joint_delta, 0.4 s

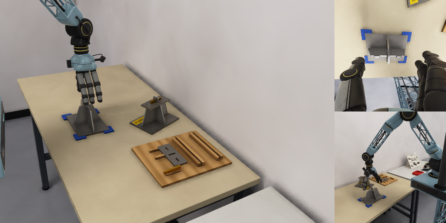R joints -66 35 -25 111 14 42 117, 488 417 980, 1 -10 -99, 13 -99 10, 143, tips 0 -84 179, 30 93 177, 0 82 181, -30 94 177. Torso joints 561. Camera 269 -901 1614, 37 79 -48, 92 -39 6

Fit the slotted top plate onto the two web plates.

R499497498500498503500509t500495496i500494501m500505496r500493501
